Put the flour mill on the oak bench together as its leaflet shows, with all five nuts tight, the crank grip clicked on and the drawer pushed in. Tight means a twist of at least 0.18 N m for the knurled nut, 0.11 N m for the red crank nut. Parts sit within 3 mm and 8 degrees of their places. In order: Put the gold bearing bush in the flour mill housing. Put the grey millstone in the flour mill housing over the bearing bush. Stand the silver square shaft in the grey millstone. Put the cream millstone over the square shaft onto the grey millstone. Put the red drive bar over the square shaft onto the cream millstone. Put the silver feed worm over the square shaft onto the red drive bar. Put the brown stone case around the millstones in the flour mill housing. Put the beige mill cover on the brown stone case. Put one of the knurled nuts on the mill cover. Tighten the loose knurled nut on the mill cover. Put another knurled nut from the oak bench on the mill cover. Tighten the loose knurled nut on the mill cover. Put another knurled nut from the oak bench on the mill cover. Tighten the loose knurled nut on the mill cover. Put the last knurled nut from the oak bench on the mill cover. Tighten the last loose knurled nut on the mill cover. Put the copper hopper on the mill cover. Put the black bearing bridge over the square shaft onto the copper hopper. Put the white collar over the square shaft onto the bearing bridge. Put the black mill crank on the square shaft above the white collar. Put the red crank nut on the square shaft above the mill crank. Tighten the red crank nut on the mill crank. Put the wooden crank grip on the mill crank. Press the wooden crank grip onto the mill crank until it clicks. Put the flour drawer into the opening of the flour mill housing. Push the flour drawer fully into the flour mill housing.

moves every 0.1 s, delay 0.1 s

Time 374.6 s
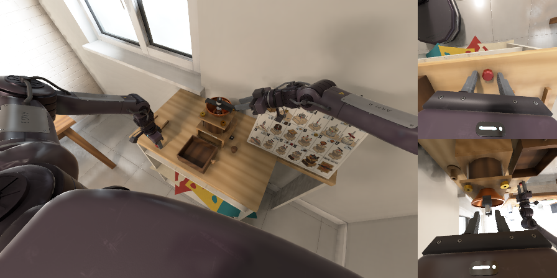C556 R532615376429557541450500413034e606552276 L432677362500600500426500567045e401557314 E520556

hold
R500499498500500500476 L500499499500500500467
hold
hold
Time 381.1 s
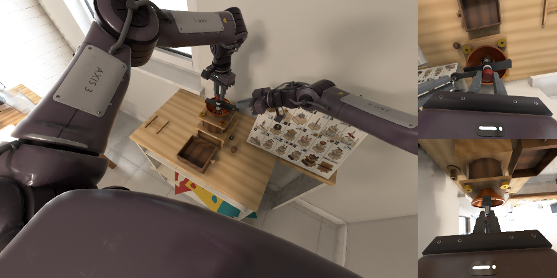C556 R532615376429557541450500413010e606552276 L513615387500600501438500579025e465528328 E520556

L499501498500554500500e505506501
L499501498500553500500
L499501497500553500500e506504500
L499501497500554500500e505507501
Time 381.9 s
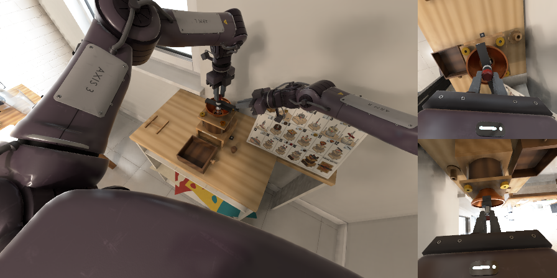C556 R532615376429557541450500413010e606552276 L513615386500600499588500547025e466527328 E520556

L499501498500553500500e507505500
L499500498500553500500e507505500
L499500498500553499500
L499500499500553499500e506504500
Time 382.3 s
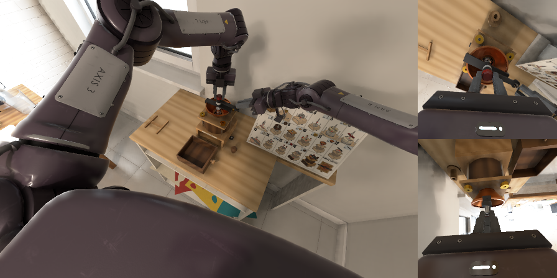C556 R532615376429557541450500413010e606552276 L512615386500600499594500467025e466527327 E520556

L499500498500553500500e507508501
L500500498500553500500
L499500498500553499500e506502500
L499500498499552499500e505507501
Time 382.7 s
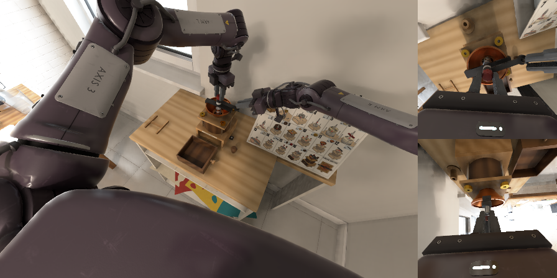C556 R532615376429557541450500413010e606552276 L512615386499600500549500413025e467527327 E520556

L499500498499552500500e505506500
L500500498500553500500e505505500
L500500497500553500500
L499500498500553500500
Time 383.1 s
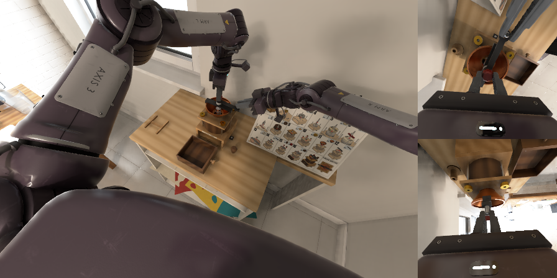C556 R532615375429557541450500413010e606552276 L512615387499600500471500404025e467527327 E520556

L499500498499550499515
L499500498499534500509
L499500498500513500500
L499500498500483500500
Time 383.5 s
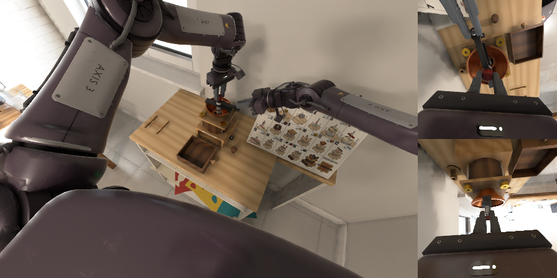C556 R532615376429557541450500413010e606552276 L513615387499600500421500439025e467523326 E520556

L499500498500458500500
L499499498500448500500
L498499498500447500500
L498499498500447500500
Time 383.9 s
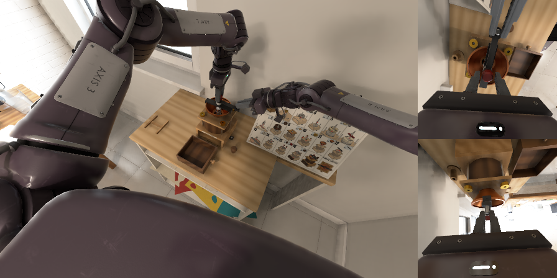C556 R532615375429557541450500413010e606552276 L513615386499600500481499402034e466528327 E520556

L498499497501447500500
L499500497500447500500
L499500498500447500500e508511501
L499500497500447500500e507506500
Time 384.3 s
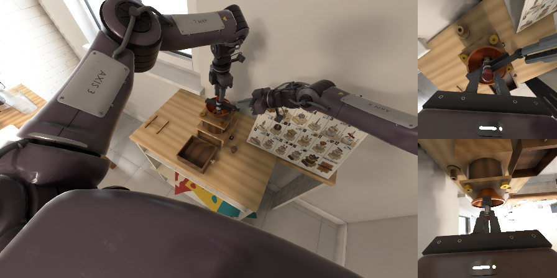C556 R532615375429557541450500413010e606552276 L513615386500600499551499414034e466531329 E520556

L499499497500448500500e506503499
L498499497500448500500e506501499
L499499497500447500500
L499499498500447500500e506505500
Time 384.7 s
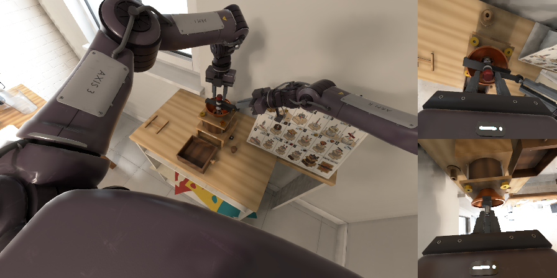C556 R532615375429557541450500413010e606552276 L512615386500600499598500478034e465531329 E520556

L498500498500447501500e506503499
L499499497500447501500e506502499
L499500497500447500500e505504500
L499500498500447500500e504503499
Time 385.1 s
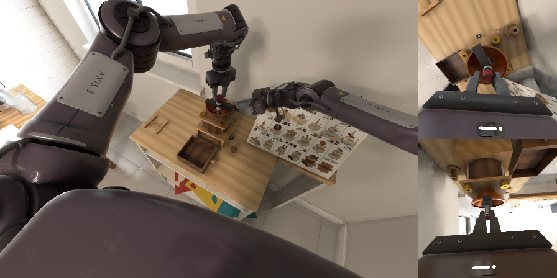C556 R532615375429557541450500413010e606552276 L513615386501600499576500565034e465532329 E520556

L499500497500447500500e505502499
L499499498500447500500e505504500
L499499498500447500500e506504500
L498500497500447500500e506503500
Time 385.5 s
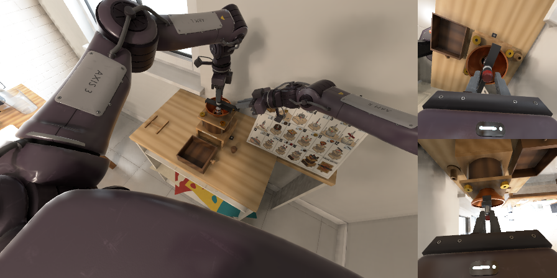C556 R532615375429557541450500413010e606552276 L513616386501600500505500600034e464532329 E520556

L498499497500447500500e506504500
L499499498500447500500e507503499
L499500498500450500476
L499499497500465500500e507504500
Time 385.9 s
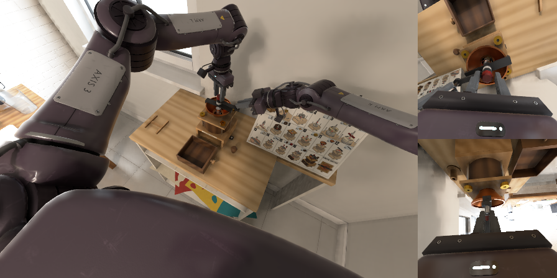C556 R532615375429557541450500413010e606552276 L513615386501600501438500579034e464531329 E520556

L498500497500483500500
L499499497500494500500
hold
hold
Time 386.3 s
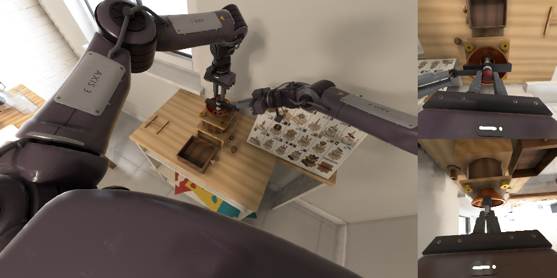C556 R532615375429557541450500413010e606552276 L512615386500600501421500561025e463532329 E520556

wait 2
L499500498500523500500
L499500498500546500500e509493496
L499500498500552500500
L499500498500553500500
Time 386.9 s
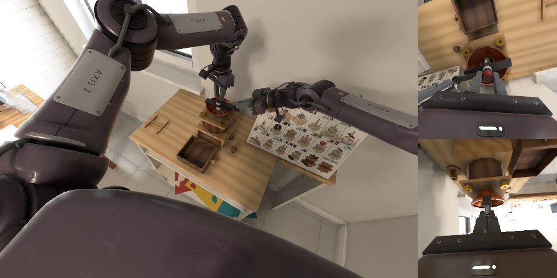C556 R532615375429557541450500413010e606552276 L512615386501600500447500585025e464530329 E520556

L499500498500553500500e507499498
L499500498500553500500e505502499
L499500498500553499500e506504500
L499500497500553499500e506506501
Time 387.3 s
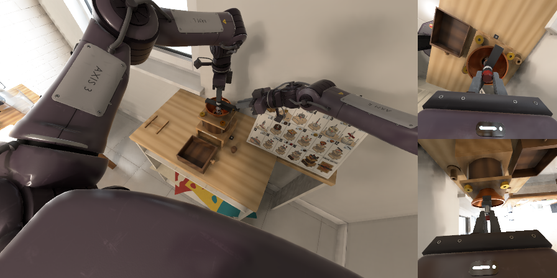C556 R532615376429557541450500413010e606552276 L512615386500600500525500597025e465527328 E520556

L499500497500553500500
L499500498500553500500e507503499
L499500498500553500500e506506500
L499500498500553499500e506506501
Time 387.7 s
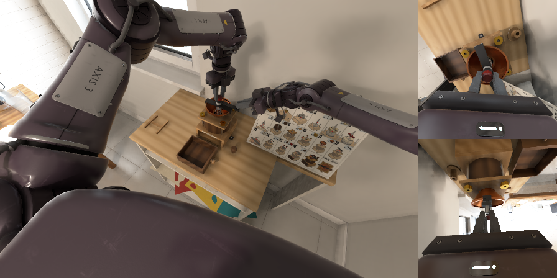C556 R532615375429557541450500413010e606552276 L512615386500600499592500538025e466527327 E520556

L499500498500553499500e506506501
L499500498500553499500e506504500
L499500498500553499500e506504500
L499500497500553499500e506505501
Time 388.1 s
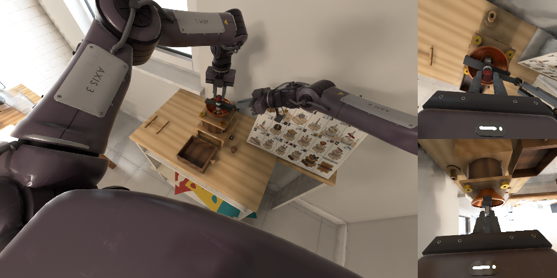C556 R532615375429557541450500413010e606552276 L512615386499600499595500468025e466527327 E520556

L499500497500553500500e506504500
L499500498499553500500e506504499
L499500498499553499500e506504500
L499500497499553499500e505505501
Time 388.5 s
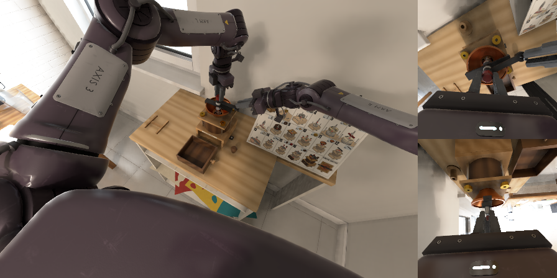C556 R532615375429557541450500413010e606552276 L512615386499600500541501409025e466527327 E520556

L499500497499553500500e506505500
L499500497499553500500e507505500
L499500497499553500500
L498500498499550500515
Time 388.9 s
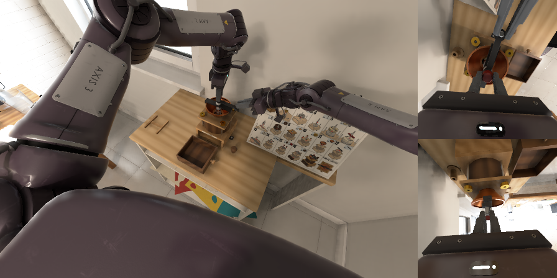C556 R532615375429557541450500413010e606552276 L512615386499600501461500408025e466526327 E520556

L498500498499534500509
hold
L499500498500483501500
L499499498500458501500
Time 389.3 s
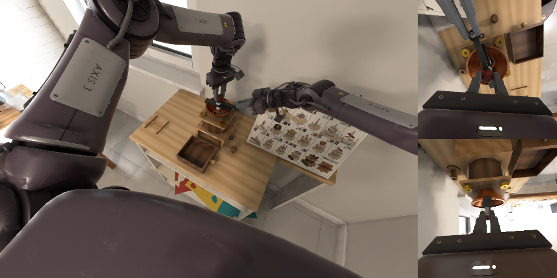C556 R532615376429557541450500413010e606552276 L512616386500600500421500439035e466524326 E520556

L499499498500448500500
L498499498500447500500
L498499497500447500500
L499499498500447500500
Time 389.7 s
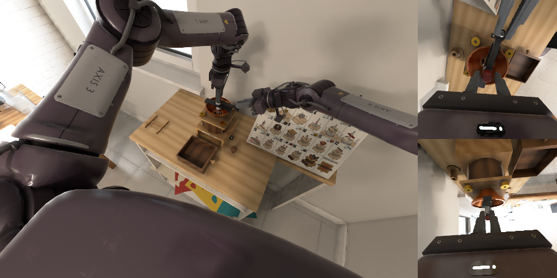C556 R532615375429557541450500413010e606552276 L512616386499600500481499402034e466528328 E520556

L498500498500447500500
L499500497500447500500e505506500
L499500497500447500500e506501499
L499499497501448501500
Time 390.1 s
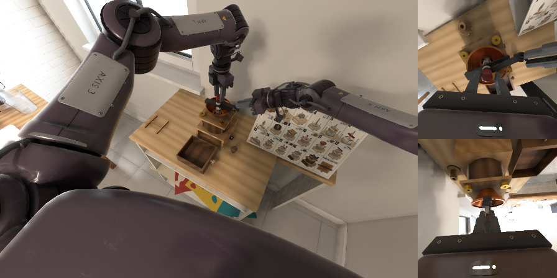C556 R532615375429557541450500413010e606552275 L512616386500600499560499420034e465532329 E520556

L498499498501447500500e506503500
L499500498500447500500e506500498
L499499498500447500500
L499499498500447500500e505505500
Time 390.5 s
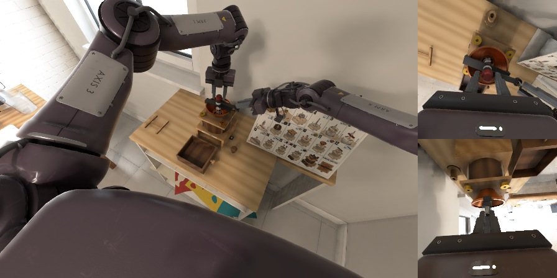C556 R532615375429557541450500413010e606552276 L512616386500600499599500488034e465531329 E520556

L498500497500447500500e505503500
L499499497500447500500e505501499
L499500497500447500500e505502499
L499499498500447500500e506505500
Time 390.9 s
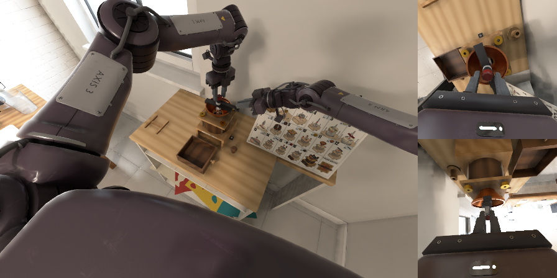C556 R532615375429557541450500413010e606552275 L512616386501600499576500565034e464532329 E520556

L499499498500447500500e506505500
L498500498500447500500e506503500
L498500497500447500500e506503500
L499500497500447500500e507502499
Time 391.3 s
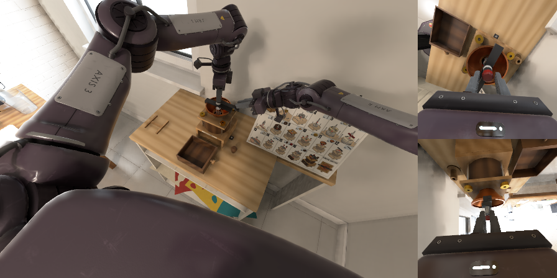C556 R532615375429557541450500413010e606552276 L512616386501600500504500600034e464532329 E520556

L499499498500447500500e507503499
L499499498500450500476e507502499
L499500497500465500500
L499499498500483500500
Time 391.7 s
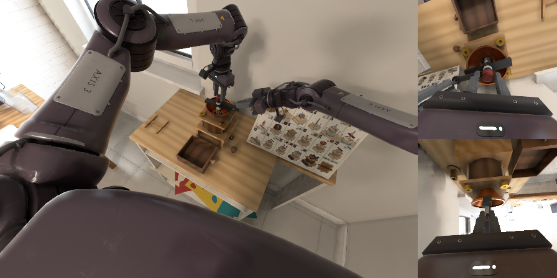C556 R532615375429557541450500413010e606552276 L512615386500600500431500573034e464531329 E520556

L498499498500494500500
hold
hold
hold
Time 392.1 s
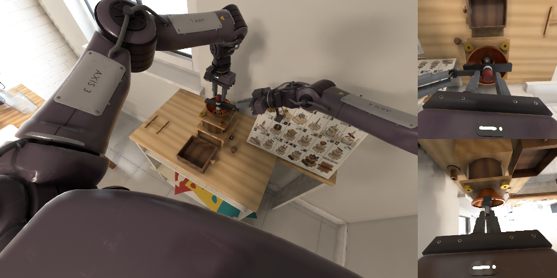C556 R532615375429557541450500413010e606552275 L512615386500600501421500561034e463532329 E520556

hold
L499500498
hold
hold
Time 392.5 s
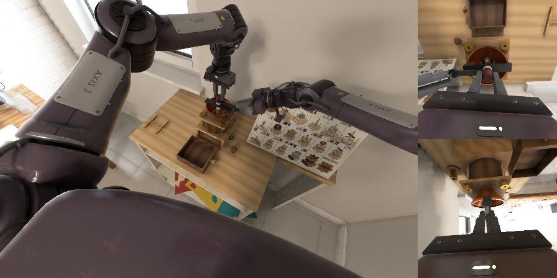C556 R532615375429557541450500413010e606552276 L512615386500600500421500561025e464532329 E520556

L499500498500523500500
L499500498500545500500
L499500497500552500500e508491496
L500500497500553500500
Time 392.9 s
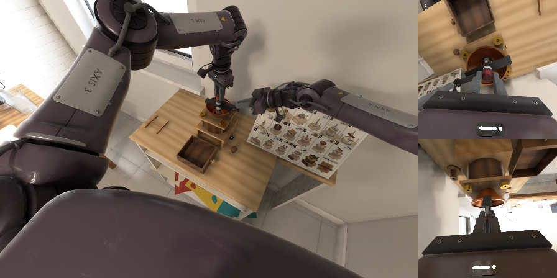C556 R532615375429557541450500413010e606552276 L512615386501600500455500589025e464530329 E520556

L500500497500553500500e508500498
L499500497500553500500
L499500498500553500500e506505500
L499500498500553500500e506507501
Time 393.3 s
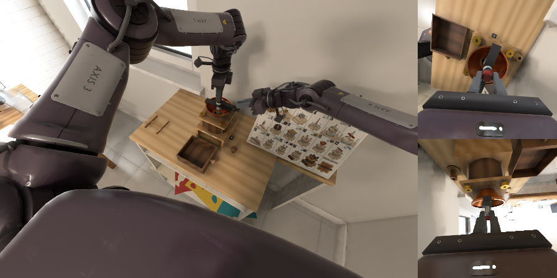C556 R532615375429557541450500413010e606552276 L512616386500600500535500594025e465526328 E520556

L499500498499553500500e507505499
L499500497500553500500e507505500
L499500497500553500500
L499500498499553500500e507505499
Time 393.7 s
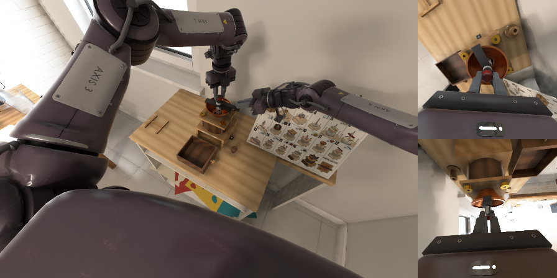C556 R532615375429557541450500413010e606552276 L512616386500600500596500529025e466527327 E520556

L499500498499553500500e507508500
L499500498500553500500e506505500
L498500498500553500500e506504500
L498500498500553499500e506503500
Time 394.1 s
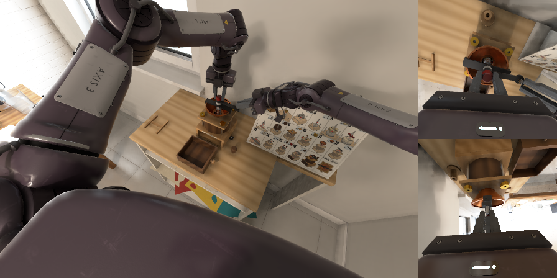C556 R532615375429557541450500413010e606552276 L512616386499600499591501458025e466527327 E520556

L498500498499553500500e506504499
L499500498500553500500e507504500
L499500498500553500500e506504500
L499500498500553500500e505505500
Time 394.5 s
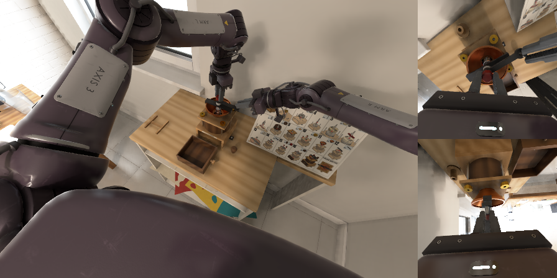C556 R532615376429557541450500413010e606552276 L512616386499600500531500405025e466527327 E520556

L499500498499553500500e505504499
L499500498499553500500e505503499
L499500498500553500500
L499500498500550500515
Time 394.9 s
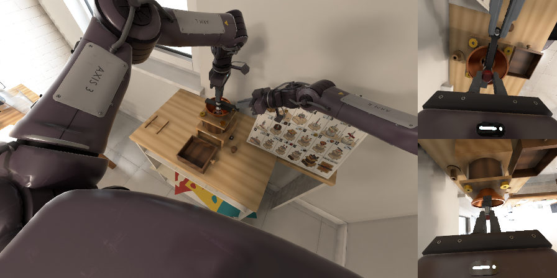C556 R532615375429557541450500413010e606552276 L512616386499600501443500418025e466525327 E520556

L499500498500534500509
hold
L499500498499483500500
L499500498499458500500
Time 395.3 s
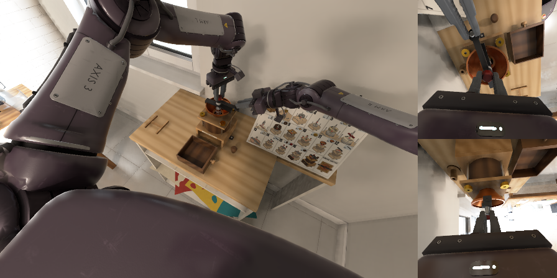C556 R532615376429557541450500413010e606552276 L512616386499600501424500435032e466523326 E520556

L499499498500448500500
L498499498500447500500
L498499498500447500500
L499500497501447500500
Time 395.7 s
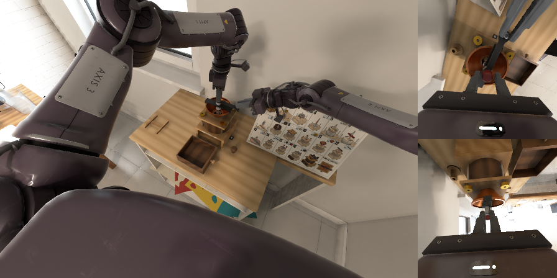C556 R532615375429557541450500413010e606552276 L512616386499600499492499400034e466528328 E520556

L499500497501447500500
L498499497500447500500e507506500
L498500498500447500500
L500499498500447500500e508504499
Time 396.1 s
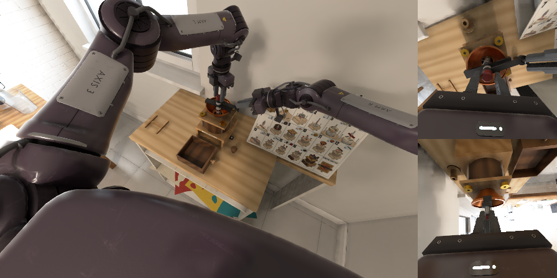C556 R532615375429557541450500413010e606552275 L512615386500600499574500433034e465532329 E520556

L499500497500447500500
L499499497500448500500e506501499
L498500498500447500500
L499498498500447500500e506504500
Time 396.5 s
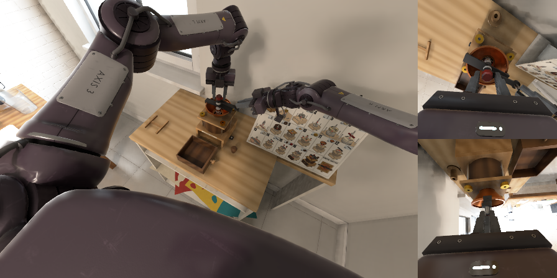C556 R532615375429557541450500413010e606552275 L512616386500600499600500498034e465532329 E520556

L498500497500447500500e505502500
L499500497500447500500e506503500
L499499498500447500500e506502499
L499499498500447500500
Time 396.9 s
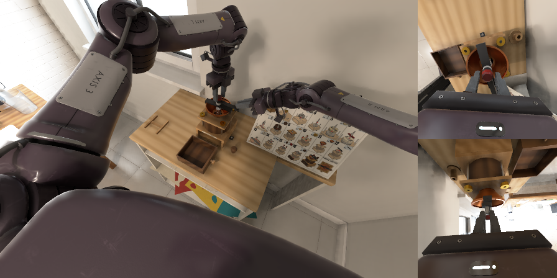C556 R532615375429557541450500413010e606552276 L513616386501600499569500572034e464532329 E520556

L499499497500447501500e506504499
L498500497500446501500e507502499
L499499498500447500500e506501499
L498500498500447500500e506503499
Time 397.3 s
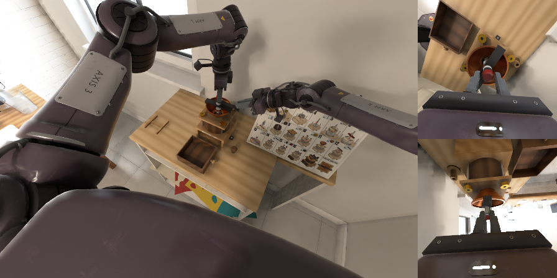C556 R532615375429557541450500413010e606552276 L513616386501600500494500600034e464532329 E520556

L498500498500447500500e506503499
L499499498500450500476e506502499
L499499498500466500500
L500500497500483500500
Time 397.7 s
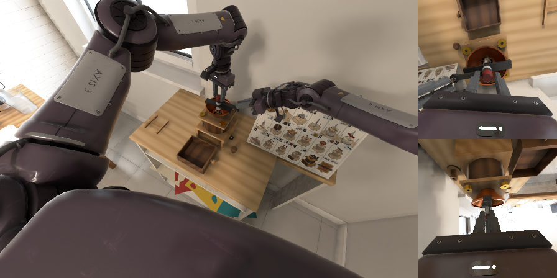C556 R532615375429557541450500413010e606552276 L512616386500600500424500565033e464532329 E520556

L499500497
L499499497500499500500
hold
hold
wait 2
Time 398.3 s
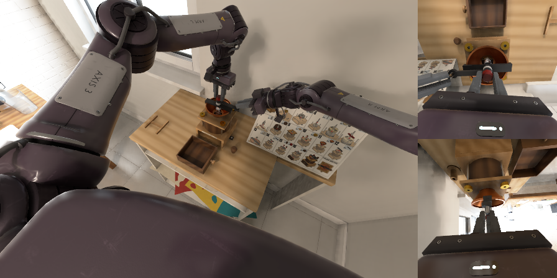C556 R532615375429557541450500413010e606552275 L512616386500600501421500561025e464532329 E520556

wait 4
L499499498500522500500
L499499498500545500500
L499499497500553500500e508490495
L499499497500553500500
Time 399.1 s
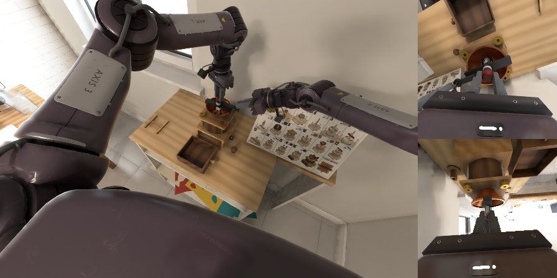C556 R532615375429557541450500413010e606552275 L512616386500600500455500589025e464531329 E520556

L499499497500553500500e507499498
L499499498500553500500
L499499498500553500500e507504500
L499499498500553500500e506508501
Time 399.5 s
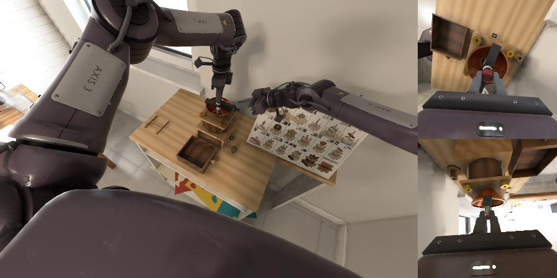C556 R532615375429557541450500413010e606552275 L513616386500600500545500589025e465527328 E520556

L499499498500553500500
L499499498500553500500e507504499
L499499497500553500500e507506500
L499499497499553500500e507504499
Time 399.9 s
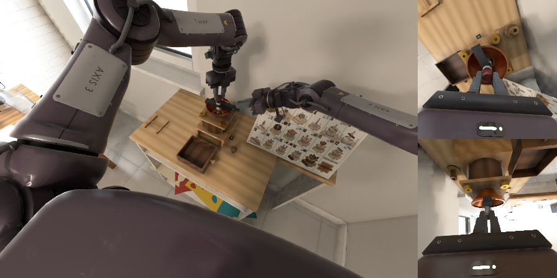C556 R532615375429557541450500413010e606552276 L513616386500600500592500538025e466527328 E520556

L499499498499553500500e507505499
L498499498500553499500e506506501
L498499498500553499500e505506501
L499499498500553500500
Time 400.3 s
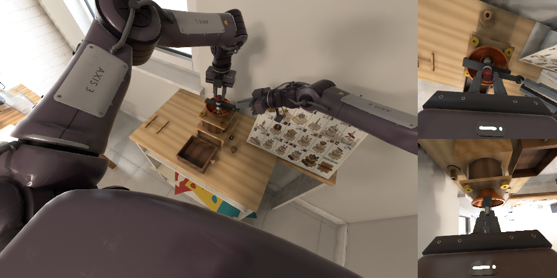C556 R532615375429557541450500413010e606552275 L512616386500600499591500458025e466527327 E520556

L499499498500553500500e508503499
L499499497500553500500e506505500
L499499497500553500500e505504500
L498499498500553500500e506504500
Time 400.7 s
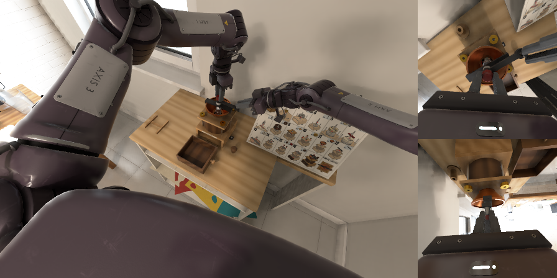C556 R532615375429557541450500413010e606552275 L512616386499600500531500405025e466527327 E520556

L498499498499553500500e506505500
L498499498499553500500e506505500
L499499498500553500500
L499499498500550500515
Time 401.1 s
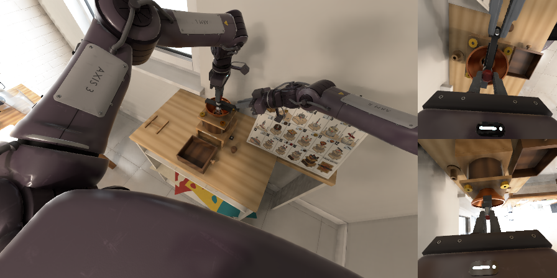C556 R532615375429557541450500413010e606552275 L512616386499600500452500412025e466527327 E520556

L499499498500534500509
hold
L499499498500483500500
L499499498500458500500
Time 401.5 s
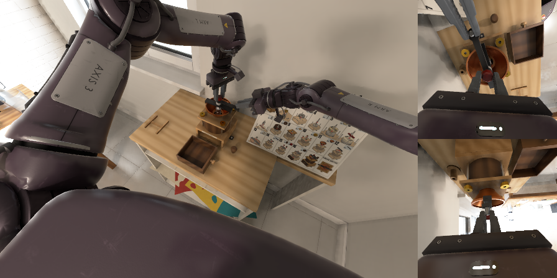C556 R532615375429557541450500413010e606552276 L512616386499600500424500435034e466524326 E520556

L498500498500448500500
L499499498500446500500
L499499497500446500500
L499500497500446500504
